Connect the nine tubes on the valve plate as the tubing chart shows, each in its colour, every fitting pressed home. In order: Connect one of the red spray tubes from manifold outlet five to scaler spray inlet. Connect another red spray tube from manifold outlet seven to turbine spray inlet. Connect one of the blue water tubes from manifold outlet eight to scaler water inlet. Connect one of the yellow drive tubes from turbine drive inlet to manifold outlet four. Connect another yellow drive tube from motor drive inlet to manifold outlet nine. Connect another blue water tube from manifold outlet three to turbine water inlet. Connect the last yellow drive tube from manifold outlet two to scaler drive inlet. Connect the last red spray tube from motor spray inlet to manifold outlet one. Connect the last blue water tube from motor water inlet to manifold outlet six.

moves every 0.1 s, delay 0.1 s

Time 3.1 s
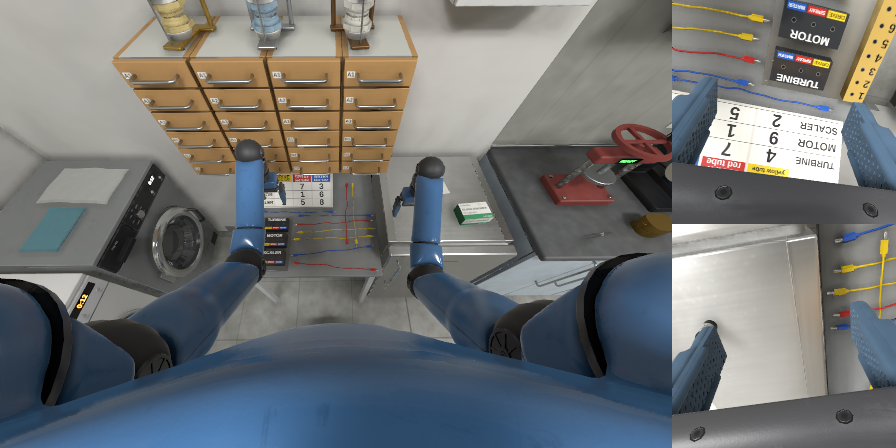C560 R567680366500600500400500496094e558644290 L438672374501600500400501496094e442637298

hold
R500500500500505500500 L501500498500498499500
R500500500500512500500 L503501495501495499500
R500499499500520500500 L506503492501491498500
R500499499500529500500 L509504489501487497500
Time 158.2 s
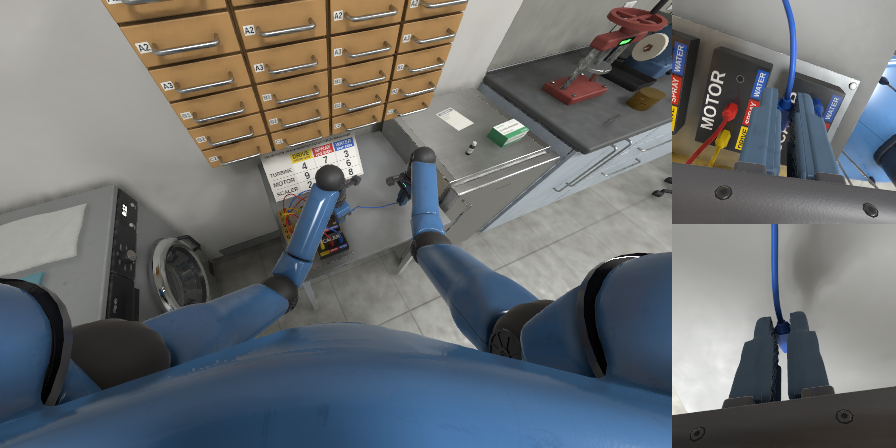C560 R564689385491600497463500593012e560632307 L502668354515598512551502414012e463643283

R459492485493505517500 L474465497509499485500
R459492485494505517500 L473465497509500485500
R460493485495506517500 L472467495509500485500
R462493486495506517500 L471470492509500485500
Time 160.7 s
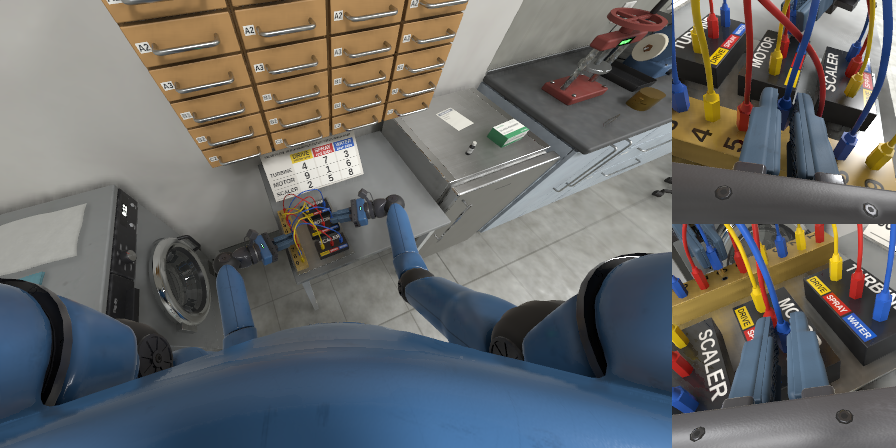C560 R495683363405532496496500600012e552645288 L462683342581527553555500416012e447654240

R500501500 L501502501
R501503500 L502505503
R501504501 L501505503
R500504501 L500504501
L500503501
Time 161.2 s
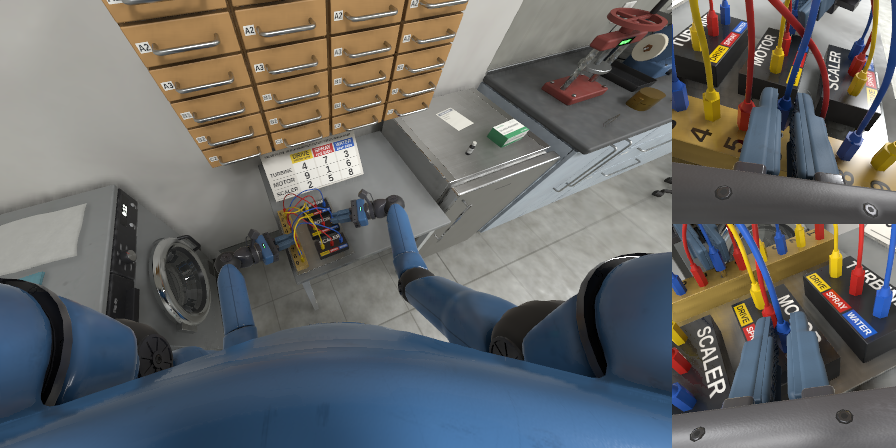C559 R496684364405532496496500600012e552645288 L463685343581527552554500416012e446654241

hold
R500501500
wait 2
R500502500 L500502501
R500504501 L500504501499500500500
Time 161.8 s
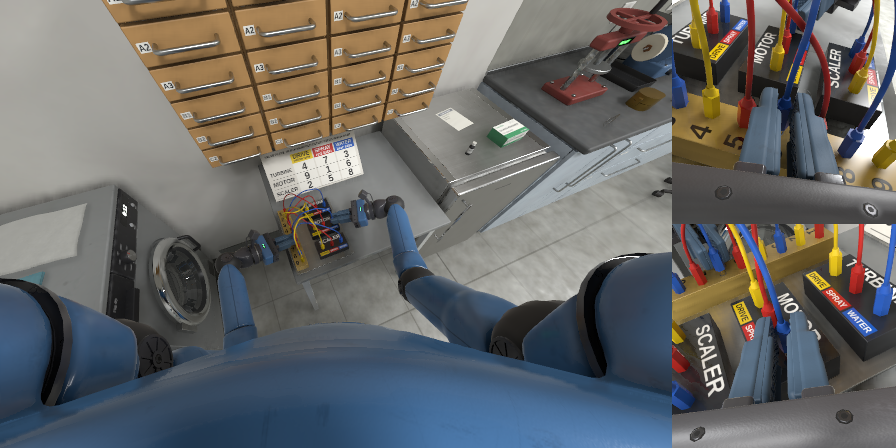C559 R496685364405532497496500600012e552645289 L463685343581526552554500416012e446654241

R500506501 L500506501
R500508500 L500508501
R500510500 L500511501
R500513500 L500514501
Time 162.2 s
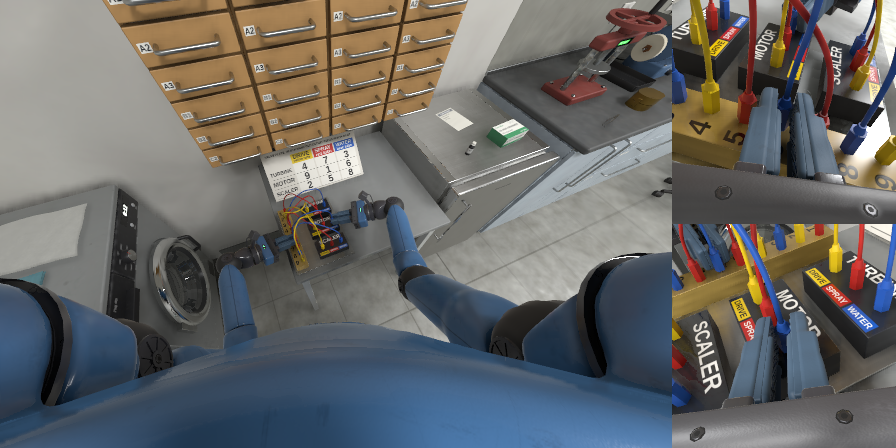C559 R496686364405531497496500600012e552645290 L463687343581526552554500416012e446654243

R500511500 L501511502
L501511502
R500506501 L500507502
R500502501 L500502501
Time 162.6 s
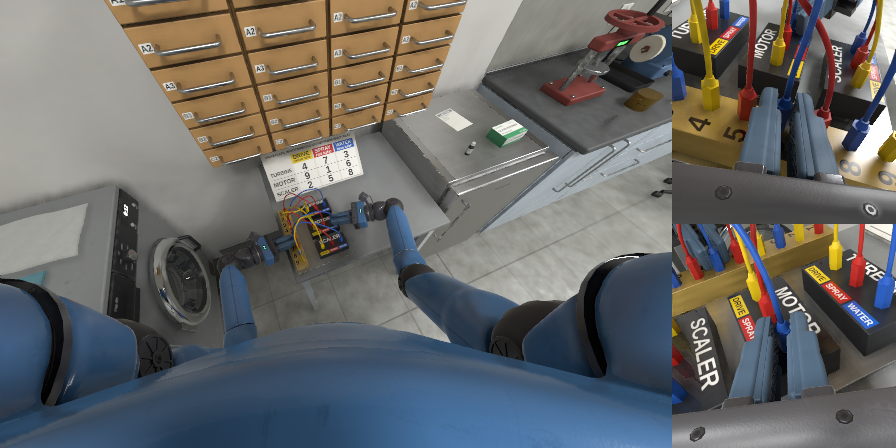C559 R496687365405530497497500600012e552644291 L463688344582524553554500416012e445654244

R500501501
hold
L500502501
hold
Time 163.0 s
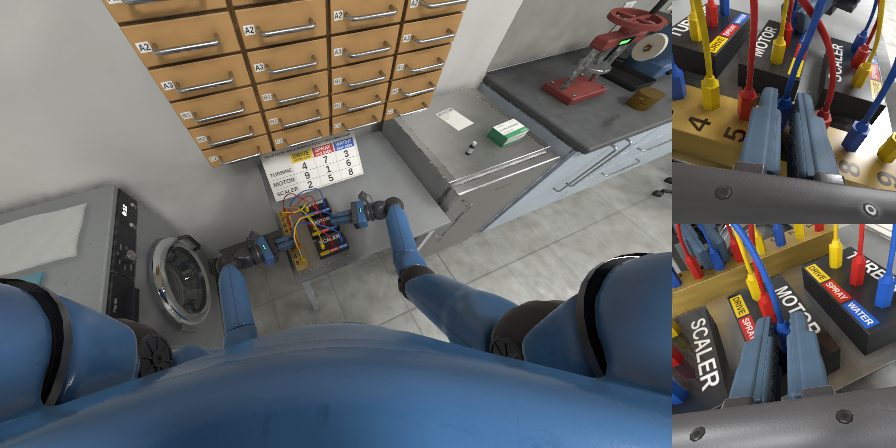C559 R496687364405531496496500600012e552644290 L463687343581526552554500416012e446654242

hold
R500501501500500499514 L500502501500500500515
R500501501500500499505 L500502501500500500505
hold
hold
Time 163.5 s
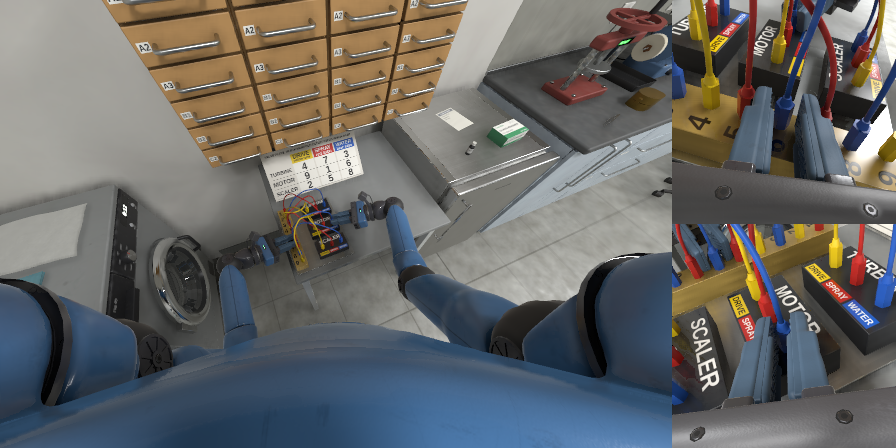C559 R496687364405532496496501600013e552644290 L463688343581526552554500416025e446654242

hold
R500500500
hold
hold
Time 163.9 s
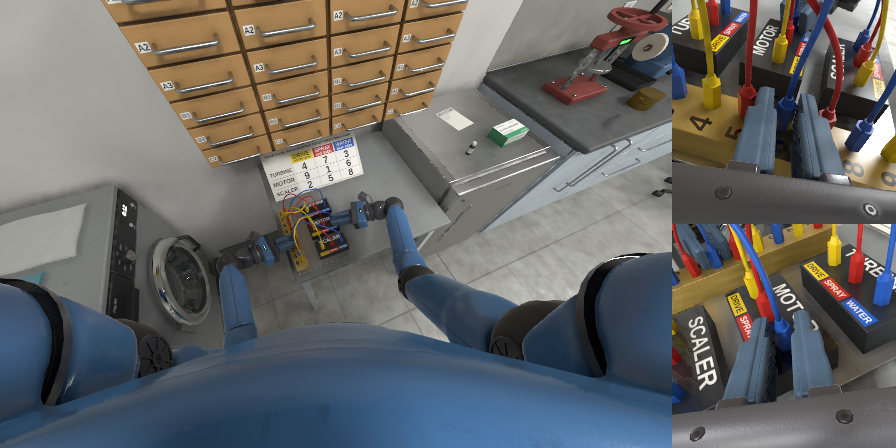C560 R496687364405532496496500600017e552644289 L463688343581526552554500416017e446654242

L500500500
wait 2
R509496500 L493497495
R518492501 L485494490
R526485502 L478488485500499500500
